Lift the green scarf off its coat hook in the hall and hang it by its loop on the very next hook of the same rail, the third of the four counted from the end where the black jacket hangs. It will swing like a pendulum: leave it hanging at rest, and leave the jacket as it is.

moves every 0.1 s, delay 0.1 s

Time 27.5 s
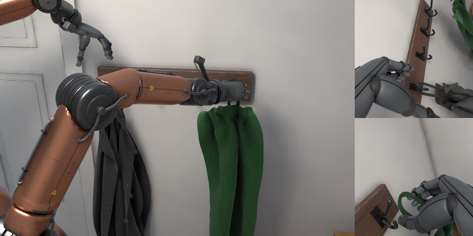C527 R541614520511537592599500489027t510519604i518560605m503558605r490556602e456582429 L442593522500600500422500438081t513510603i518411604m503411605r489410602e352572489

Rt501507499i500496499m500499500
Rt501511498i500494499m500498500r500499500
Rt502516496i500491498m500496499r500498500
Rt503525491i499485496m500494498r500496499
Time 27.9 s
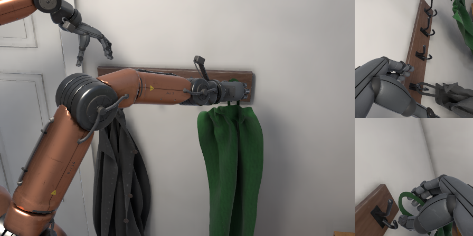C527 R540614520511537592599500489025t510521604i518559605m503557605r490557602e456582429 L442593522500600500422500438081t513510603i518411604m503411605r489410602e352572489

Rt504530488i499482494m500493497r500495498
Rr500494498
Rt504529488i500482495
Rr500496499
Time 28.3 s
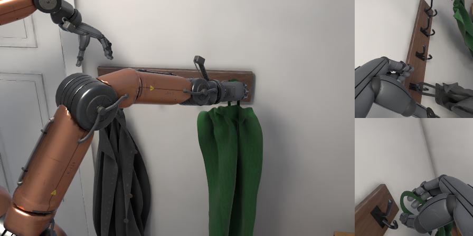C527 R540614520511537592599500489019t511523603i517557604m503553603r490555601e456582429 L442593522500600500422500438081t513510603i518411604m503411605r489410602e352572489

hold
hold
hold
hold
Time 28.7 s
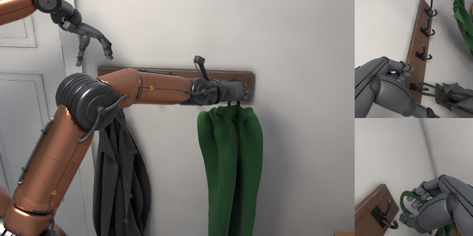C527 R540614520511537592599500489019t511523603i517557604m503553603r490555601e456582429 L442593522500600500422500438081t513510603i518411604m503411605r489410602e352572489

R499498499
hold
hold
hold
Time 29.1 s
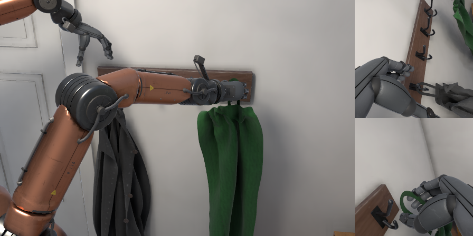C527 R540613520511537592599500489019t511523603i517557604m503553603r490555601e456582429 L442593522500600500422500438081t513510603i518411604m503411605r489410602e352572489

hold
R500499500
R499499500
R497499500
R495499500t503529488m501497500
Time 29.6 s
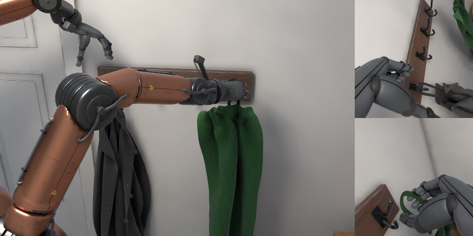C527 R540613520511537592599500489019t511523603i517557604m503553603r490555601e455582429 L442593522500600500422500438081t513510603i518411604m503411605r489410602e352572489

R493499500
R492499501
R491499501
R489499501
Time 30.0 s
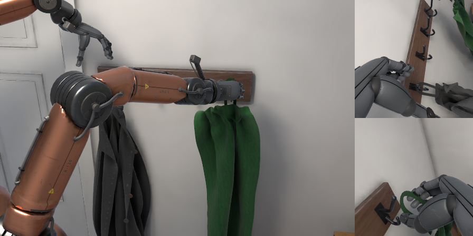C527 R537613521511537592599500489019t510523603i518557604m504553604r490555601e452581430 L442593522500600500422500438081t513510603i518411604m503411605r489410602e352572489

R488500501
R487500501
R486500502
R485499503
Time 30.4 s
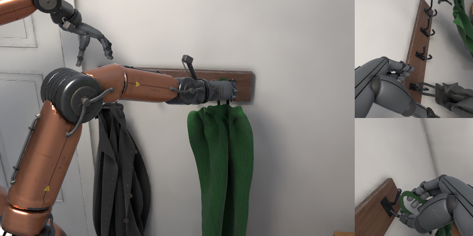C527 R531613521511537592599500489019t510523603i518557604m504553604r490555601e447579431 L442593522500600500422500438081t513510603i518411604m503411605r489410602e352572489

R484498502
R483498502
R482499502
R482499502
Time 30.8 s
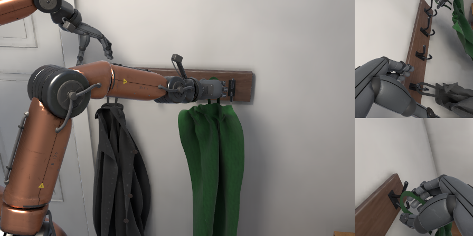C527 R524613523511537592599500489019t510523603i518557604m504553604r490555601e440577432 L442593522500600500422500438081t513510603i518411604m503411605r489410602e352572489

R483499502i499484495m500496498r501496499
R484499501
R485498501
R486499501
